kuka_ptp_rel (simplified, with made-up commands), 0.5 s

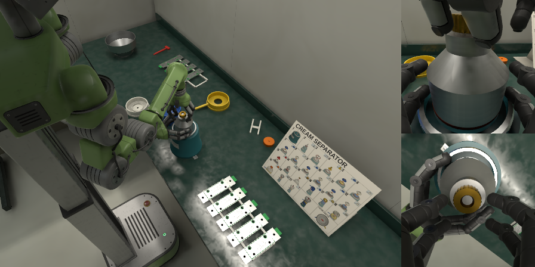R joints -32 -19 87 38 130 135 -152, 434 27 1035, 0 0 -100, 70 -71 0, 46, tips 18 -31 147, 18 31 147, -18 31 147, -18 -31 147. L joints -48 -32 12 93 66 48 7, 443 40 960, 99 -13 -10, -13 -99 0, 98, tips 18 57 147, 18 -57 146, -18 -58 146, -18 57 146. Torso joints 839. Base. Camera 58 -735 1919, 34 54 -77, 83 -55 -2

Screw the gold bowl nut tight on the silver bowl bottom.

R: GRIP(46.1)
L: PTP_REL {A1 0.01, A2 -0.08, A3 0.02, A4 0.08, A5 0.03, A6 -0.02, A7 -0.03}
L: GRIP(70.7)
L: SET_thumb({thumb_x 0.0, thumb_y -16.8, thumb_z 0.1})
L: SET_index({index_x 0.0, index_y 28.2, index_z -1.3})
L: SET_middle({middle_x 0.0, middle_y 29.1, middle_z -0.7})
L: SET_ring({ring_x 0.0, ring_y -27.8, ring_z -1.2})
